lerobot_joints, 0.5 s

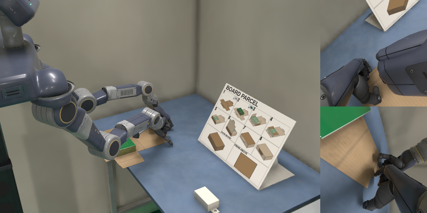R joints -29 43 -1 38 12 -35 -68, 634 107 17, 55 -17 -82, 21 98 -6, 57, tips 15 -2 124, 14 95 125, 7 43 74, -10 41 66, -21 39 60. L joints 5 48 -6 35 15 -64 -14, 637 193 5, -29 -5 -96, -94 20 27, 29, tips 16 -17 106, 16 -78 108, 6 -44 74, -10 -40 66, -22 -39 60. Torso joints 645. Base. Camera -106 -1206 955, 42 78 -45, 87 -48 -2
{"right_j1.pos": -28.8, "right_j2.pos": 42.7, "right_j3.pos": -1.3, "right_j4.pos": 38.1, "right_j5.pos": 12.3, "right_j6.pos": -35.3, "right_j7.pos": -67.9, "right_grip.pos": 59, "right_thumb_x.pos": 15.3, "right_thumb_y.pos": -2.2, "right_thumb_z.pos": 124.3, "right_index_x.pos": 14.3, "right_index_y.pos": 95.4, "right_index_z.pos": 124.9, "right_middle_x.pos": 6.6, "right_middle_y.pos": 43.3, "right_middle_z.pos": 74.0, "right_ring_x.pos": -9.9, "right_ring_y.pos": 40.6, "right_ring_z.pos": 65.8, "right_little_x.pos": -21.5, "right_little_y.pos": 39.0, "right_little_z.pos": 59.6, "left_j1.pos": 5.2, "left_j2.pos": 48.2, "left_j3.pos": -5.9, "left_j4.pos": 35.2, "left_j5.pos": 15.1, "left_j6.pos": -63.8, "left_j7.pos": -13.9, "left_grip.pos": 30, "left_thumb_x.pos": 16.3, "left_thumb_y.pos": -17.4, "left_thumb_z.pos": 106.4, "left_index_x.pos": 16.0, "left_index_y.pos": -78.2, "left_index_z.pos": 108.1, "left_middle_x.pos": 6.2, "left_middle_y.pos": -43.6, "left_middle_z.pos": 74.3, "left_ring_x.pos": -9.6, "left_ring_y.pos": -40.5, "left_ring_z.pos": 66.1, "left_little_x.pos": -21.6, "left_little_y.pos": -39.2, "left_little_z.pos": 59.7, "t1.pos": 644.6, "forward.pos": 0.0, "left.pos": 0.0, "turn_left.pos": 0.0}

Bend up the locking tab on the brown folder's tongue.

{"right_j1.pos": -28.7, "right_j2.pos": 43.5, "right_j3.pos": -1.4, "right_j4.pos": 35.9, "right_j5.pos": 12.4, "right_j6.pos": -34.3, "right_j7.pos": -68.2, "right_grip.pos": 59, "right_thumb_x.pos": 15.2, "right_thumb_y.pos": -2.2, "right_thumb_z.pos": 123.9, "right_index_x.pos": 15.1, "right_index_y.pos": 96.3, "right_index_z.pos": 125.9, "right_middle_x.pos": 6.6, "right_middle_y.pos": 43.3, "right_middle_z.pos": 74.8, "right_ring_x.pos": -9.9, "right_ring_y.pos": 40.6, "right_ring_z.pos": 65.5, "right_little_x.pos": -21.0, "right_little_y.pos": 39.3, "right_little_z.pos": 59.3, "left_j1.pos": 5.5, "left_j2.pos": 46.9, "left_j3.pos": -5.9, "left_j4.pos": 37.9, "left_j5.pos": 14.9, "left_j6.pos": -65.4, "left_j7.pos": -13.7, "left_grip.pos": 28, "left_thumb_x.pos": 15.9, "left_thumb_y.pos": -17.2, "left_thumb_z.pos": 106.9, "left_index_x.pos": 16.0, "left_index_y.pos": -75.1, "left_index_z.pos": 106.8, "left_middle_x.pos": 6.2, "left_middle_y.pos": -43.7, "left_middle_z.pos": 74.3, "left_ring_x.pos": -9.7, "left_ring_y.pos": -40.5, "left_ring_z.pos": 66.2, "left_little_x.pos": -21.5, "left_little_y.pos": -39.2, "left_little_z.pos": 59.8, "t1.pos": 644.3, "forward.pos": 0.0, "left.pos": 0.0, "turn_left.pos": 0.0}
